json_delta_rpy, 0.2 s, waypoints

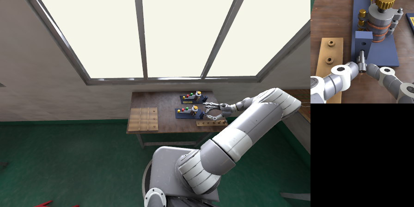R 513 -249 814, 1 76 -65, 100 2 4, 9, tips 0 -18 176, 30 97 176, 0 15 178, -30 97 176. Base. Camera 13 164 1596, 59 6 -81, 10 -100 0

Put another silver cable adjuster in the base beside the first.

{"arm": {"position": {"x": -0.2, "y": 2.8, "z": -0.3}, "grip": 0.00, "thumb": {"thumb_x": 0.0, "thumb_y": 15.3, "thumb_z": -5.8}, "index": {"index_x": 0.0, "index_y": -0.4, "index_z": 0.2}, "middle": {"middle_x": 0.0, "middle_y": -22.9, "middle_z": -10.1}, "ring": {"ring_x": 0.0, "ring_y": -0.4, "ring_z": 0.2}}}
